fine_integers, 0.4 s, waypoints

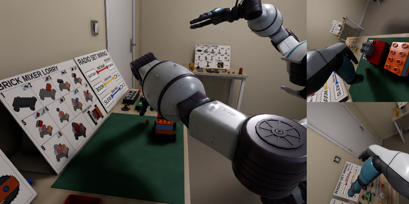R 482 -538 450, 97 7 -25, 1 -98 -22, 119, tips 21 -14 152, 30 130 154, 6 130 155. L 748 -268 72, 31 -29 -91, 69 73 0, 29, tips 21 -24 153, 22 -92 155, 9 -54 93. Base. Camera 825 539 414, -11 -93 -35, -99 11 4
48224,-53847,44977,-23410,1847,-18019,11900,2127,-1358,15191,2995,12960,15360,573,13027,15451,74836,-26766,7205,10052,25347,-2201,2896,2132,-2403,15334,2180,-9231,15455,874,-5447,9280,0,0,0

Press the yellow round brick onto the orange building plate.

48206,-53858,44981,-23400,1840,-18025,11900,2125,-1353,15192,2996,12954,15362,572,13023,15453,74804,-26929,5487,10278,25236,-2282,2915,2136,-2367,15338,2135,-9230,15499,873,-5450,9294,0,12,4
